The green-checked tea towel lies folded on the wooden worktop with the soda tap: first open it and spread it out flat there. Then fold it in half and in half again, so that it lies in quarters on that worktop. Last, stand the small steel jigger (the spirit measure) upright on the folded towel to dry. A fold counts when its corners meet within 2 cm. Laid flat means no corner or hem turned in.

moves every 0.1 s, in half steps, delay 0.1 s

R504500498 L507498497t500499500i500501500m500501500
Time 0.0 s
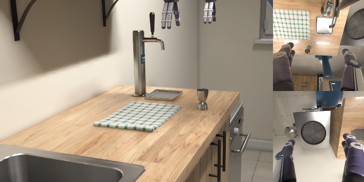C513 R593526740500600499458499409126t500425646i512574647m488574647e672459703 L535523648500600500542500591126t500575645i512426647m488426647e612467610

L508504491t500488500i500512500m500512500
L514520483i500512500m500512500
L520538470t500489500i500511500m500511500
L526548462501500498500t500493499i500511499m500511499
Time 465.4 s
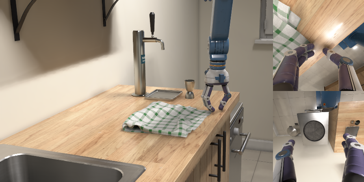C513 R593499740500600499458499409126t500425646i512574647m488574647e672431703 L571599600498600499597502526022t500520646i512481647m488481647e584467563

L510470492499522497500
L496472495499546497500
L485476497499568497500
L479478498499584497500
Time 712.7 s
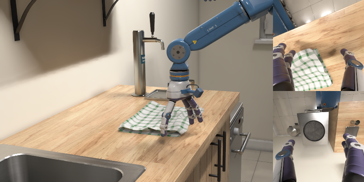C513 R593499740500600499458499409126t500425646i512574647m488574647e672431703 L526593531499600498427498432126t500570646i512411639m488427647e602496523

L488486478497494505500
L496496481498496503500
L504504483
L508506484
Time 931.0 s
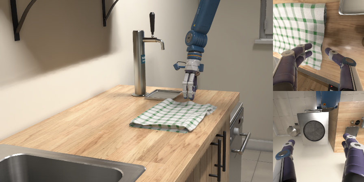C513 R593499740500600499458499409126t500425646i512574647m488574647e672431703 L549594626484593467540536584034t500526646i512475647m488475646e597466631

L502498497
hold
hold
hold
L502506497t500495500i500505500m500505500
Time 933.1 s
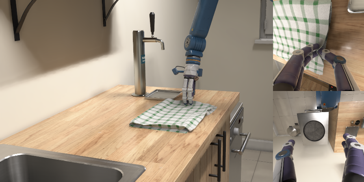C513 R593499740500600499458499409126t500425646i512574647m488574647e672431703 L548598623484593467540536584000t500507647i512494648m488494648e592469628

Lt500480489i500517491m500515492
Lt500473484i500522488m500520488
hold
Lt500477486m500518490
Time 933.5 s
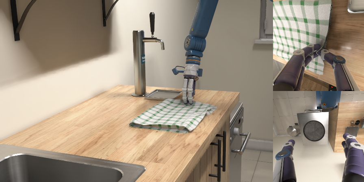C513 R593499740500600499458499409126t500425646i512574647m488574647e672431703 L548598623484593467540536584000t500503645i512498647m488497646e592469628

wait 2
L501498498
L500494500
L498494499
L497494501
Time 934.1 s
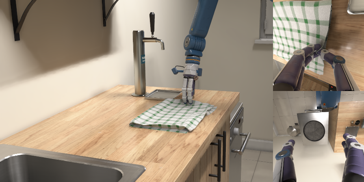C513 R593499740500600499458499409126t500425646i512574647m488574647e672431703 L547598623484593467540536584000t500503645i512498646m488497646e592468628

L496494499
L494494501
L496496499
L497498501
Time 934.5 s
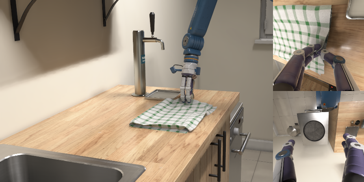C513 R593499740500600499458499409126t500425646i512574647m488574647e672431703 L545597624484593468540536584000t500503645i512498646m488497646e592468627

hold
hold
hold
L501500496
L500500493
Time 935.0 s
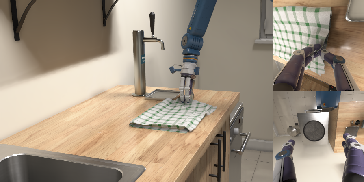C513 R593499740500600499458499409126t500425646i512574647m488574647e672431703 L545597624484593467540536584000t500503645i512498646m488497646e592468627

L498500492
L498500492
L498500492
L500500493
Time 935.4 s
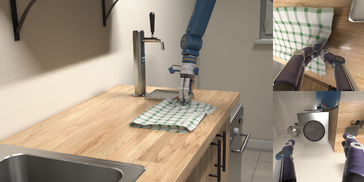C513 R593499740500600499458499409126t500425646i512574647m488574647e672431703 L544597623484593468540536584000t500503645i512498646m488497646e591469626

hold
hold
hold
L506498499t500482489i500514492m500514492
L506498502t500500497i500497498m500498498
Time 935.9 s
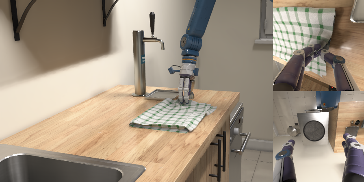C513 R593499740500600499458499409126t500425646i512574647m488574647e672431703 L544597622484593468540536584000t500503645i512498646m488497646e590469625

L509498504t500516500i500477501m500479500
L508498506t500522501i500472501m500474501
L508496506t500530501i500472500m500474500
L508496506t500518500i500486499m500486500
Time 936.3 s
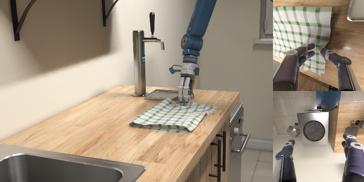C513 R593499740500600499458499409126t500425646i512574647m488574647e672431703 L545597624484593467540536584024t500519645i512478647m488478647e591469627

L511496505t500509500m500495500
L512496508t500501500i500500501
L510494509i500501500
L512492511i500501500
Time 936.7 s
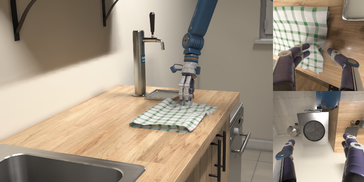C513 R593499740500600499458499409126t500425646i512574647m488574647e672431703 L546597625484593467540536584046t500532645i512469647m488469647e593468629

L514490507499504497500
L517490504499508494500
L519488501498512492500
L522486500498514489500
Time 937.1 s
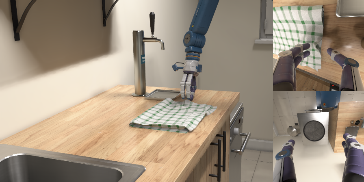C513 R593499740500600499458499409126t500425646i512574647m488574647e672431703 L548595627485593467544536583045t500532645i512470646m488469647e596467631

L522486500498512489500
L518488502498510492500
hold
hold
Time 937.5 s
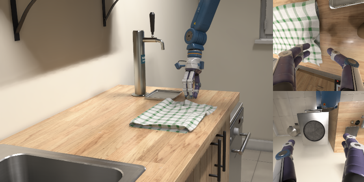C513 R593499740500600499458499409126t500425646i512574647m488574647e672431703 L552592627489594467553534578045t500532645i512470646m488469647e598465632

hold
L512498493497512493500
L521496490495526487500
L529494489495538482500
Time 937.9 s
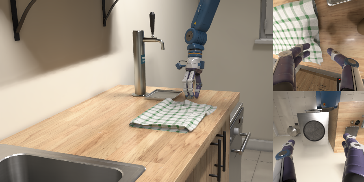C513 R593499740500600499458499409126t500425646i512574647m488574647e672431703 L553592627490594466558533574045t500532645i512470646m488469647e598464632

L533492486493546478500
L534492485491548477500
L533494486492548476500
L534500485493550474500
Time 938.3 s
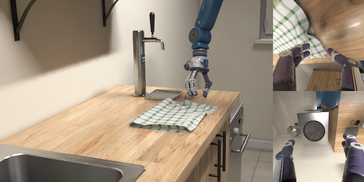C513 R593499740500600499458499409126t500425646i512574647m488574647e672431703 L559591624493593464583525549045t500532645i512470646m488469647e601463633

L533504486493548474500
L533508486493548474500
L533510486495548475500
L533512486496548473500
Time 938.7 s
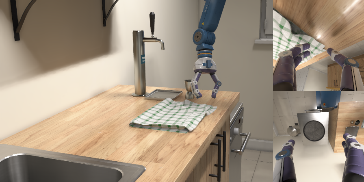C513 R593499740500600499458499409126t500425646i512574647m488574647e672431703 L565593620497592461598510516045t500532645i512470646m488469647e602463635

L534512489495546472500
L531510490495540475500
L524508492498532482500
L515504496499518490500
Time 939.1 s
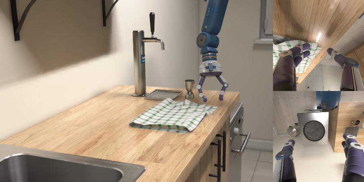C513 R593499740500600499458499409126t500425646i512574647m488574647e672431703 L571595618501591458598492484045t500532645i512470646m488469647e603465637

hold
hold
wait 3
L505498503
hold
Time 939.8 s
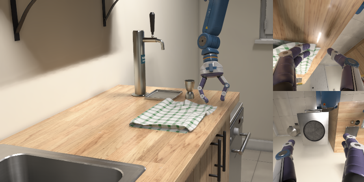C513 R593499740500600499458499409126t500425646i512574647m488574647e672431703 L572596617502591458597489480045t500532645i512470646m488469647e603465638

hold
hold
L496496507506504499500t500488500i500511500m500512500
L484494513513508499500
L472492520520512499500t500488500i500512500m500512500
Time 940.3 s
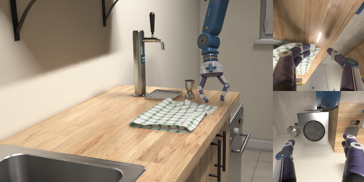C513 R593499740500600499458499409126t500425646i512574647m488574647e672431703 L571595618501591459597489479042t500530645i512471646m488471647e603465637

L467492521523514498500t500498500i500502500m500502500
L465494523524514500500t500491497i500507498m500508498
L465496523524516500500t500498499i500502499m500503499
L463498523523516501500t500490496i500508497m500509497
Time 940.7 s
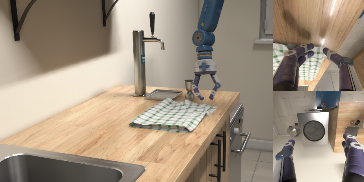C513 R593499740500600499458499409126t500425646i512574647m488574647e672431703 L564594623499596473595492469021t500519645i512481646m488481647e598462629

L464502521522514503500t500500502i500502501m500501501
L468506519522514503500t500497500i500502500m500503500
L470508516519512503500t500491496i500507498m500508497
L479510510512508503500t500499500i500501500m500501500
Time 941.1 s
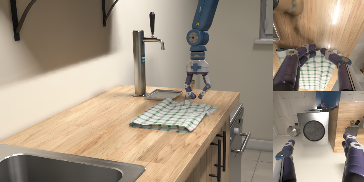C513 R593499740500600499458499409126t500425646i512574647m488574647e672431703 L556595628496599490591499458011t500514644i512486645m488486646e592461620

L489512505506504502500t500495499i500504499m500504499
L498512503t500507504i500496503m500494503
L502512501
hold
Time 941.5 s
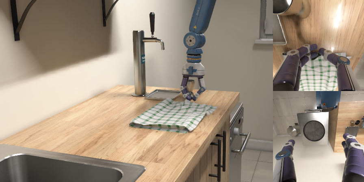C513 R593499740500600499458499409126t500425646i512574647m488574647e672431703 L552598630495600496589502454003t500510643i512489645m488490645e589464617

hold
hold
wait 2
L502498497
L501498496
